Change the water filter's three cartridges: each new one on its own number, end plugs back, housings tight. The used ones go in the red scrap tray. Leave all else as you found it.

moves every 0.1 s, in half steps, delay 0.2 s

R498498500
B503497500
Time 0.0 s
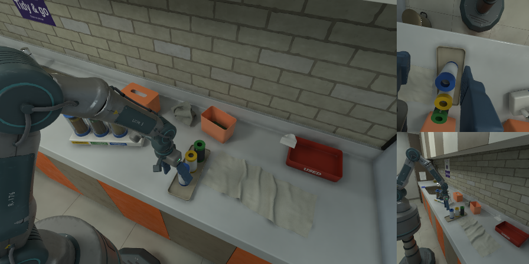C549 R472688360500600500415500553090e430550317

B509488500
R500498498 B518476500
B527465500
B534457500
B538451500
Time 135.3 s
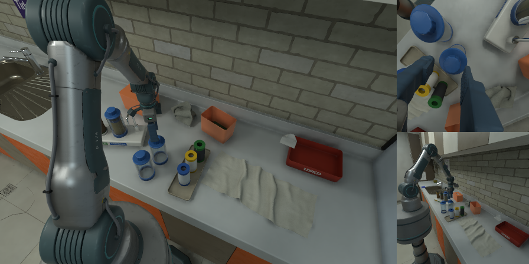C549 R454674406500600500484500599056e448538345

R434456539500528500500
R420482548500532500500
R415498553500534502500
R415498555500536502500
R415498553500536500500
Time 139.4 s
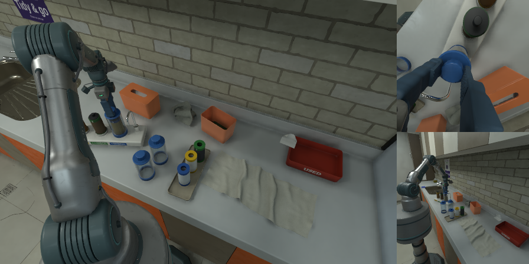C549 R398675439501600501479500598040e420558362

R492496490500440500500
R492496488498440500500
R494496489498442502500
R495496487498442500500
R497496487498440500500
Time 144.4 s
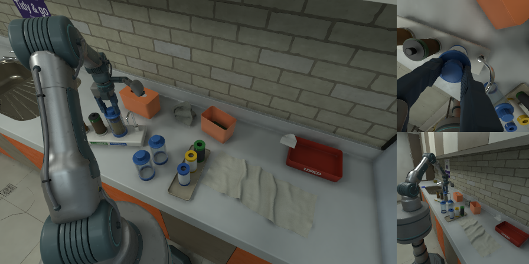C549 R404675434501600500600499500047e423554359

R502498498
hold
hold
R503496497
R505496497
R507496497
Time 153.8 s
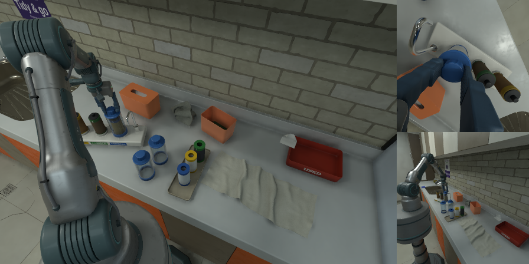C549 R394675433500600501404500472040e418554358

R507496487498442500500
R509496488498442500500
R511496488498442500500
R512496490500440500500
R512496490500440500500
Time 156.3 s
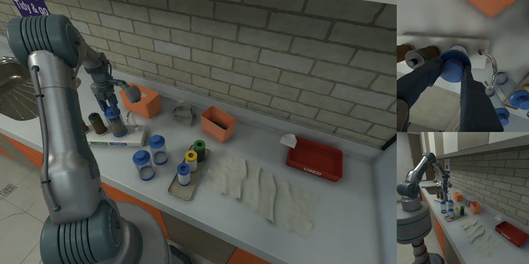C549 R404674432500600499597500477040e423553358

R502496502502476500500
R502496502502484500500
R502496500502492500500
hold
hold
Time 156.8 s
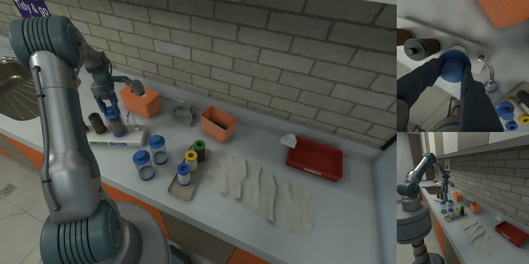C549 R404674434500600499600500500040e423554359

R500496498502502500515
R500496498502502500506
hold
hold
R501498496
R501498496500500500500
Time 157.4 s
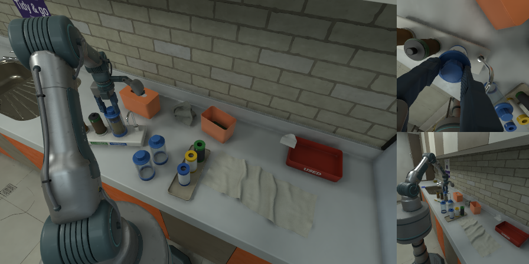C549 R404674434500600500600500500047e423553359

R501498496500500500510
hold
R503496497
hold
hold
R503498497
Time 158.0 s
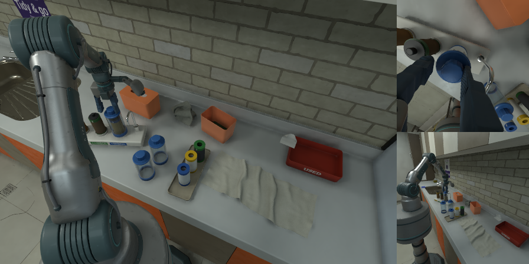C549 R404674434500600500600500500056e423553359

R505498495
R507498495
R509498496500502500500
R507498495500508500500
R504496493500518500500
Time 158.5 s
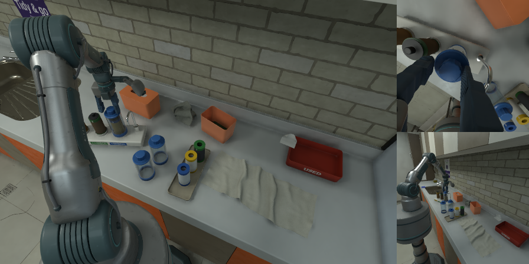C549 R406674434500600500600500500056e424553359

R500496490500530500500
R499496487500540500500
R497496485500552500500
R496496483500562500500
R494496482500572500500
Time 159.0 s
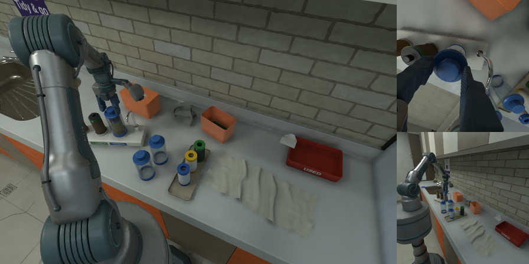C549 R406674432500600500597500477056e424552358

R492496482500578500500
R487496483500582500500
R485496485500582500500
R483498486500582500500
R482498488500582500500
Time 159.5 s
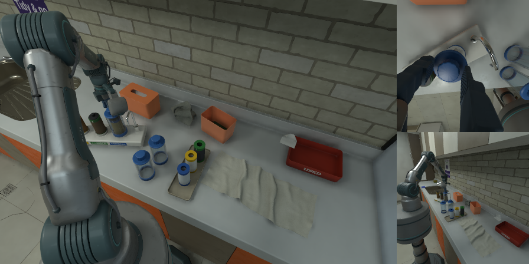C549 R404674429500600500568500427056e423550356

R483498492500582502500
R482498496500582502500
R482498498500582500500
R482498500500582500500
R481496502500582500500
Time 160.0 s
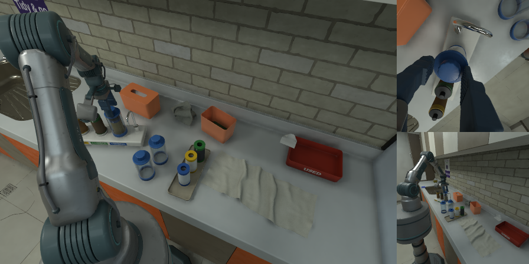C549 R399674427500600500495500400056e421550355

R485496505500584502500
R484496507502584502500
R486496507502582500500
R487496512502582500500
R491496514500582500500
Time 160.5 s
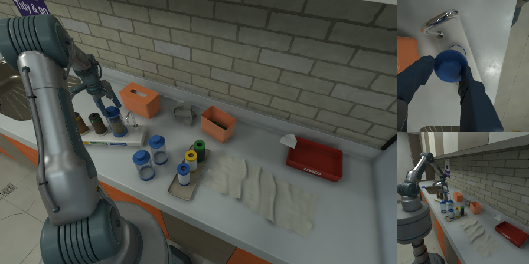C549 R395674429500600500429500429056e419552356

R495498515500582500500
R497496516500582500500
R499496516502582500500
R501496515502582500500
R503498515502582500500
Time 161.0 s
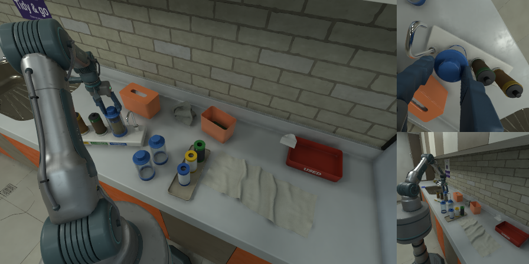C549 R393674434500600499400500494056e417555359

R507498514502582500500
R509496514502582500500
R512496513502582500500
R514498509500582500500
R517498508500582500500
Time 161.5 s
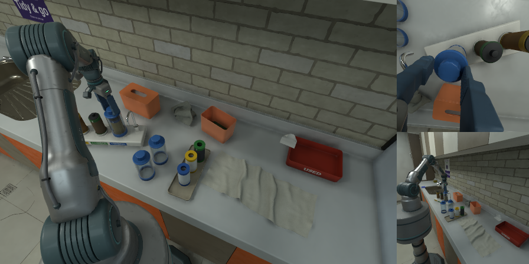C549 R394674438500600500421500562056e418558361

R519496506500582500500
R520496504502582498500
R520498500502582498500
R519498498500582498500
R519498498500576500500
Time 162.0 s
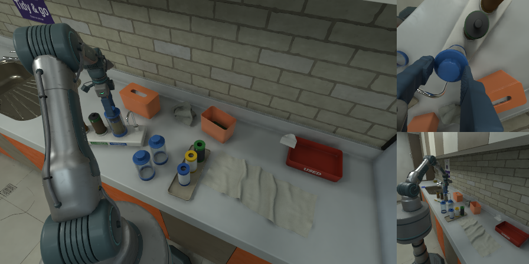C549 R398674440500600500482500598056e420559362

R517496496500568500500
R514496493500558500500
R510496492500548500500
R508498493500536498500
R506496493500524498503
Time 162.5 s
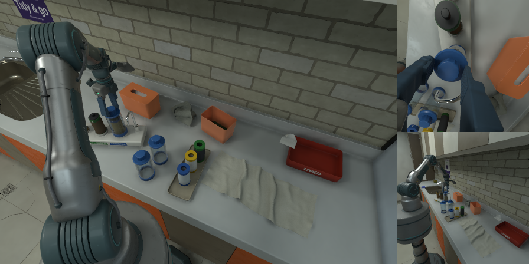C549 R402674440500600500542500591056e422558362

R502496492500512500500
R498496491500504500494
R498498491
R496498491500500500486
hold
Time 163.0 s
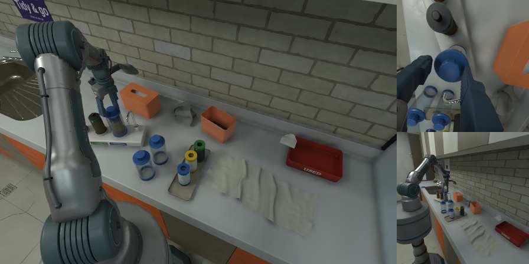C549 R403674439500600500555500583053e422557362

R499496494500500500492
hold
R501496496502500500490
R501496496502500500490
R501496496500500500490
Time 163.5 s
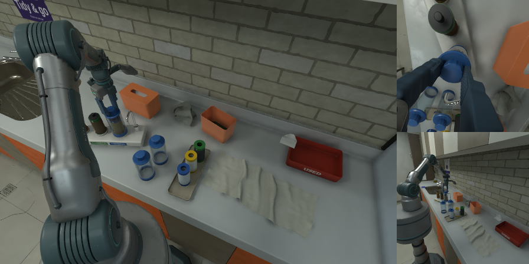C549 R402674438500600500555500583041e422557361

hold
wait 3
R501496496500494500500
R498496498500486500500
R498496500500478500500
R496494499500472500500
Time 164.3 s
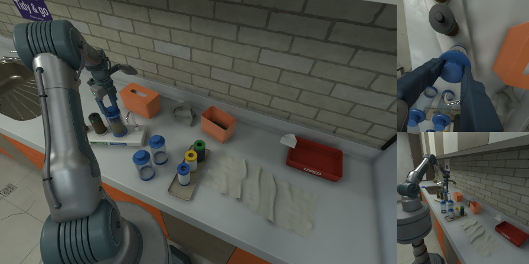C549 R402674438500600500554500584040e422556361

R496494499500466500500
R494494499500458500500
R492494498500450500500
R491494496500442500500
R491494496500440500500
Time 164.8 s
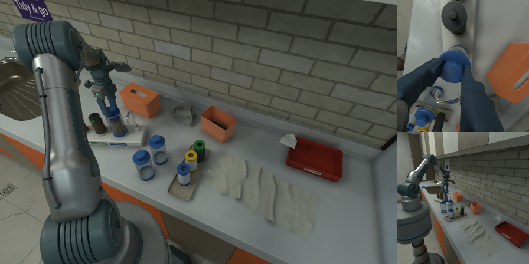C549 R401674439500600500526500596040e421557361

R491494496500440500500
R491494494500440500500
R491494492500440500500
R491496492500440500500
R492496490500440500500
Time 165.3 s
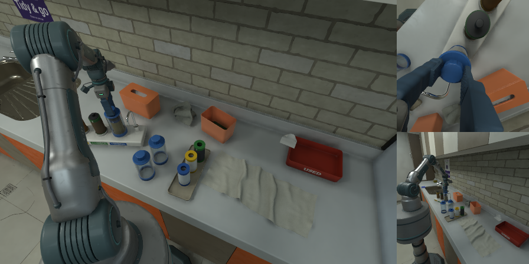C549 R398674439500600500474500597040e420557361

R494496491500440500500
R494496489500442500500
R494496489500442500500
R497496487500440500500
R497496487500440500500
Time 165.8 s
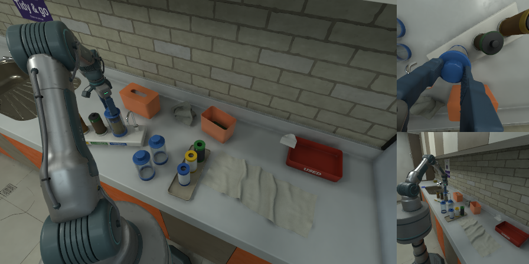C549 R396674438500600501429500571040e419557361

R497496487498440500500
R499496487498440500500
R499496485498440500500
R499496485498440500500
R501496486498440500500
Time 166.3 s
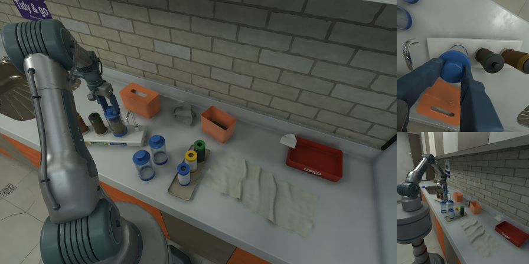C549 R394674436500600501405500530040e418556359

R503496486498440500500
R503496486498440500500
R505496487498442500500
R507496487500442500500
R507496487500440500500
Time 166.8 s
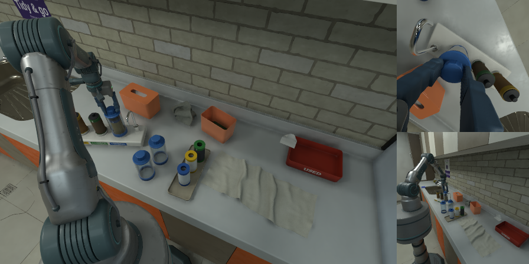C549 R394674433500600500404500472040e418554358

R509496488500440500500
R509496488500440500500
R508496490500440498500
R508496490500440498500
R510496492500442498500
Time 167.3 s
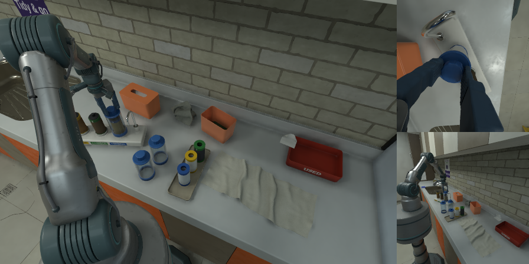C549 R396674430499600500431500427040e419552357

R510496492500440498500
R511496494500440498500
R511496494500440498500
R511496496500440498500
R511496496500440498500
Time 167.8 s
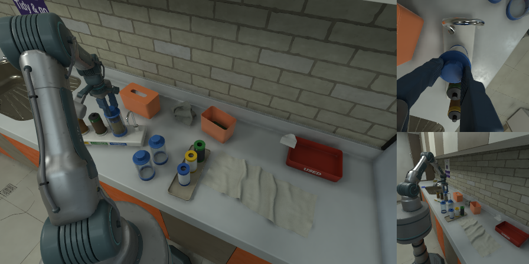C549 R398674429499600500477500403040e420551356

R511494498500440498500
R511494498500440498500
R510496500500440498500
R510496502500440498500
R510496502502440498500
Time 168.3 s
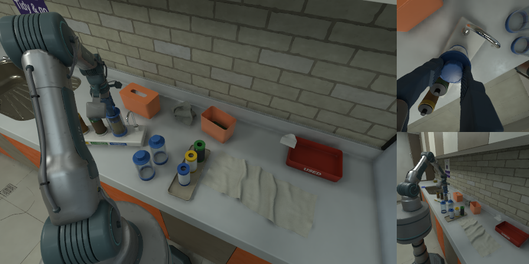C549 R401674429499600499530500404040e421551356

R509494504502440500500
R509494504502442500500
R507494504502442500500
R507494506502440500500
R507494506502440500500
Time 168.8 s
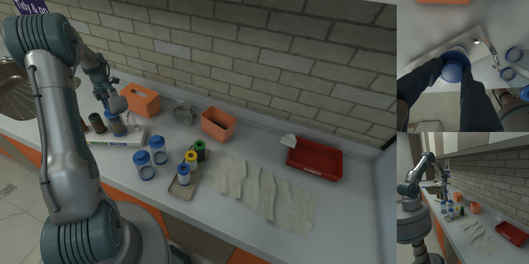C549 R403674431500600499573500432040e423551357

R505496505502442500500
R503496505502446500500
R503496505502452500500
R501496504502460500500
R502496502502468500500
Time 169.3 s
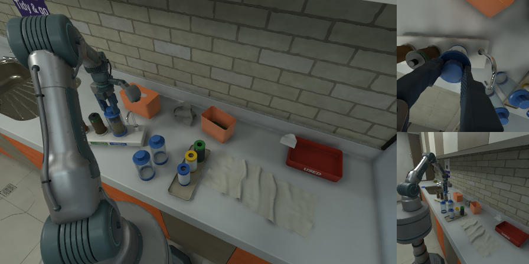C549 R404674433500600499597500476040e423553358

R502496502502476500500
R502496500502482500500
hold
hold
hold
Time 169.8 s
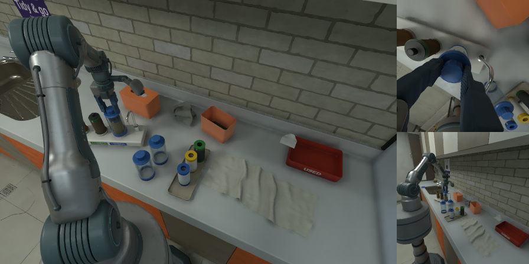C549 R404674434500600499600500499040e423553359

R501496496502500500514
R501496496500500500506
hold
hold
R501496496502500500507
R502496498
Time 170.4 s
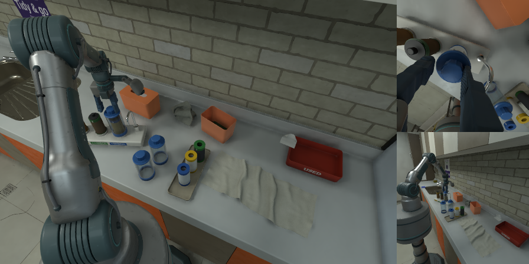C549 R404674434501600499600499500049e423553359

hold
hold
R503498497
R505498495
R507498495
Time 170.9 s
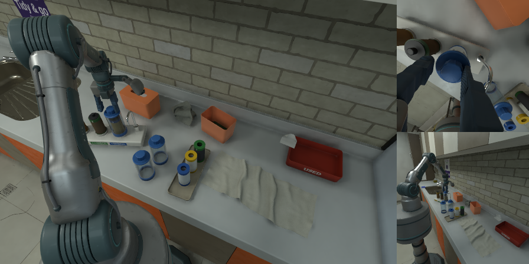C549 R405673434500600500600500500056e423553359

R509496496
R507496495500504500500
R503496495500512500500
R500498490500524500500
R499496487500536500500
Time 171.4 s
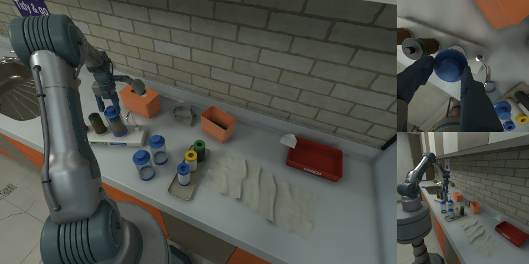C549 R406673434500600500600500499056e424553358

R497496485500546500500
R496496483500556500500
R494496482500568500500
R492496482500576500500
R489498483500580500500
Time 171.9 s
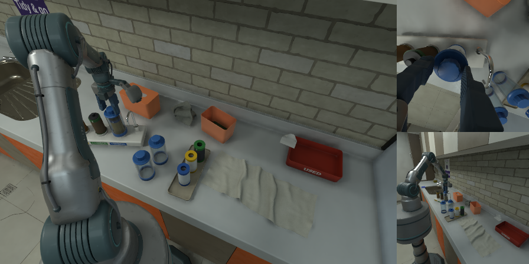C549 R405673431500600500594499467056e424551357

R487498483500582500500
R485496485500582502500
R483496486500582502500
R482498490500582500500
R483498494500584500500
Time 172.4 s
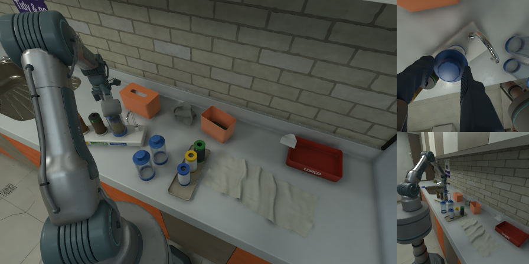C549 R402673428500600500551500414056e422550355

R482498496500584500500
R482498498500582502500
R482498500500582500500
R483496503500582500500
R484496507502582500500
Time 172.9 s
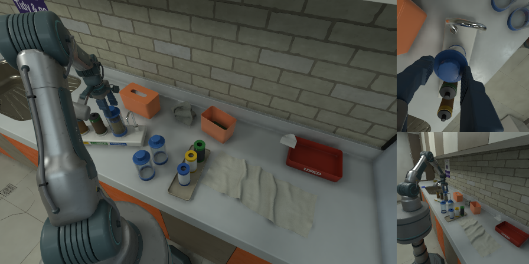C549 R398674427500600500487500401056e420550355

R486496509502582502500
R489498512502582502500
R491498514500582500500
R493498515500582500500
R493496515500582500500
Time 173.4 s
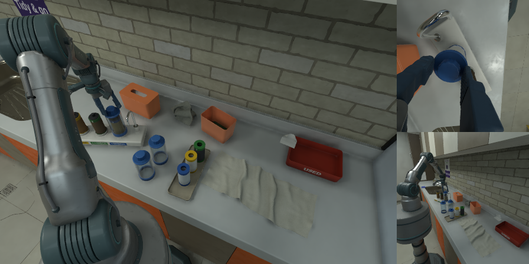C549 R394673430500600500420500440056e418552356

R497496516502582500500
R501496516502582500500
R503498517502582500500
R504498517502582500500
R507498514502582500500
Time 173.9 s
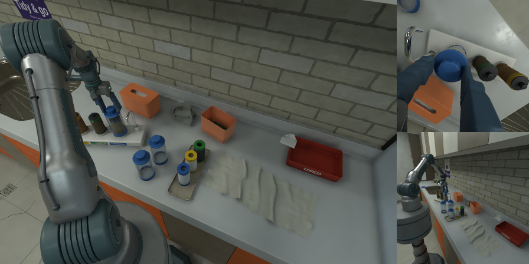C549 R393674435500600500400500508056e417556359

R512496513502582500500
R514496511500584500500
R516498510500584500500
R517498508500582500500
R518498504502582498500
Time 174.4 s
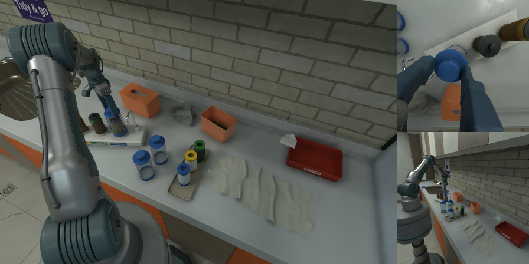C549 R394674439500600500426500567056e418558361

R520496500502582498500
R521496498500582500500
R519496496500578500500
R517496496500572500500
R514496493500562498500
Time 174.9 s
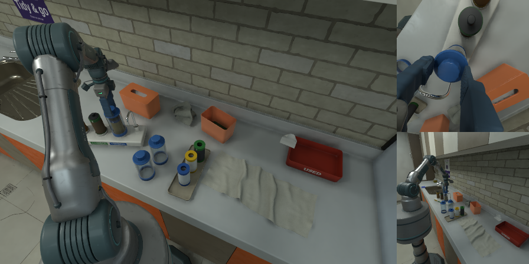C549 R399674441500600500497500600056e421558362

R512496490500554498500
R510498492500542500500
R508498493500530500500
R505496495500518500503
R500496492
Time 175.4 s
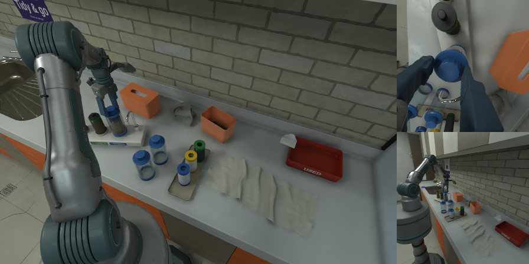C549 R402674440500600500548500588056e422557362

R498496491500502500494
R496496491
R498496491500500500486
hold
R499498494500500500492
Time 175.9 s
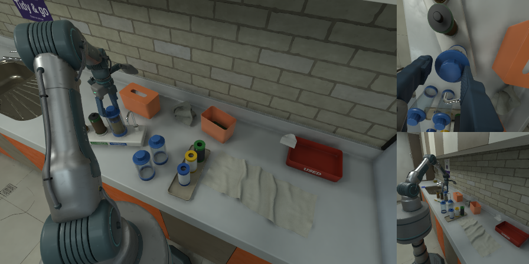C549 R402674439500600500555500583058e422557361

hold
hold
hold
R501498496500500500490
R501498496500500500490
R501498496500500500490
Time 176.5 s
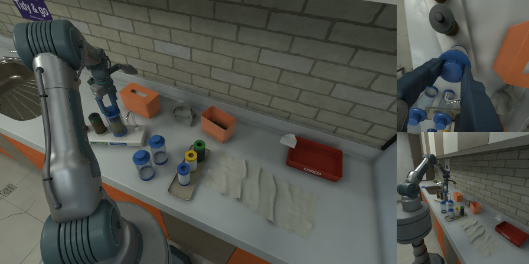C549 R402674438500600500555500583041e422556361

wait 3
R499498496500494500500
R498498498500486500500
R497498497500478500500
R497498497500472500500
R494496499500464500500
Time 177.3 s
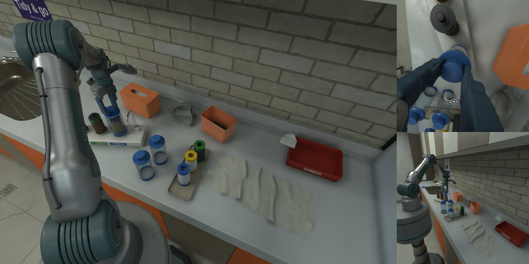C549 R402674438500600500553500585040e422556361

R492496498500456500500
R492496498500446500500
R490496498500440500500
R491496496500438500500
R489496496500438500500
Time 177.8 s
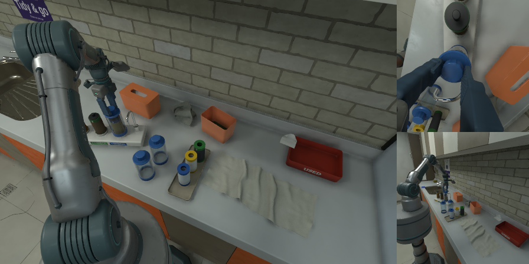C549 R400673439500600500521500598040e421557361

R489496494500436502500
R490496492500436502500
R490496492500438502500
R490496490500438502500
R492496490500438502500
